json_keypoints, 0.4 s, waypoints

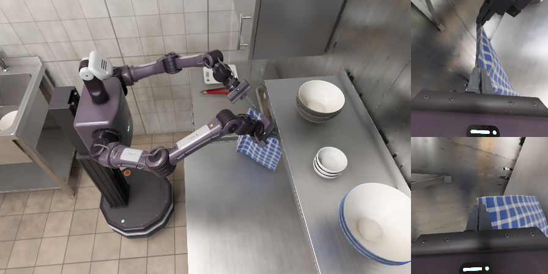R 815 -229 1203, 83 9 -55, -50 -29 -81, 2. L 731 -67 1205, 63 -59 -50, -77 -37 -52, 3. Camera 463 -913 2172, 3 59 -81, 100 -8 -2
{"right": {"points": [715.6, -239.7, 1268.2, 821.1, -226.0, 1211.7, 809.8, -232.6, 1193.5]}, "left": {"points": [655.3, 3.8, 1265.5, 721.8, -71.6, 1199.0, 739.6, -63.1, 1211.2]}}

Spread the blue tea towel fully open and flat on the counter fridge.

{"right": {"points": [715.6, -239.9, 1268.3, 821.6, -226.2, 1212.5, 809.5, -233.3, 1192.9]}, "left": {"points": [654.7, 4.1, 1265.7, 722.5, -70.8, 1200.1, 737.9, -63.4, 1210.6]}}
